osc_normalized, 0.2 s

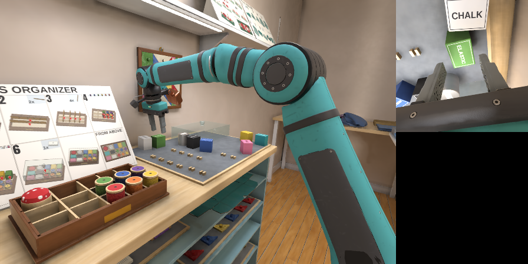R 775 -450 938, -7 -19 -98, 93 -36 0, 52. Camera 365 355 1136, 27 -94 -22, -96 -28 4

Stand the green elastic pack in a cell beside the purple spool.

[0.001, 0.008, 0.001, 0.000, 0.000, 0.000, 0.06]
